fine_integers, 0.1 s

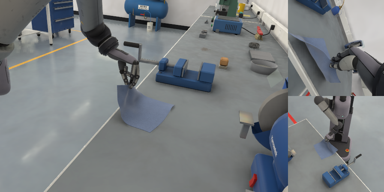R 450 -89 892, 0 -29 -96, 84 -52 15, 0, tips 12 34 106, 21 41 105, 5 44 107, -8 36 47. Camera 161 -702 1197, 44 78 -45, 89 -45 8
45040,-8939,89234,25273,13820,-2094,0,1199,3366,10559,2083,4078,10511,451,4363,10732,-844,3617,4664

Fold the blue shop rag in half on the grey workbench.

46196,-9100,88711,24768,15948,-3007,0,1364,4938,9979,1825,3339,10198,494,3330,10192,-842,3620,4656
